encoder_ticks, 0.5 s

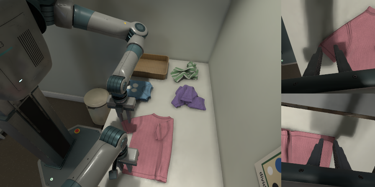R joints 64 40 -90 114 -119 82 -14, 520 -177 48, 7 0 -100, -100 -1 -7, 28. L joints 68 25 -99 118 60 -84 7, 452 59 46, 6 0 -100, 100 1 6, 34. Torso joints 778. Base. Camera 634 -385 772, -15 66 -74, 98 21 -1
2779,2505,1025,3346,691,2982,1884,28,2820,2335,919,3394,2727,1088,2128,34,778,0,0,2048

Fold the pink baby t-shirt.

2756,2499,1015,3331,680,2969,1882,28,2794,2334,903,3395,2698,1095,2139,34,778,0,0,2048
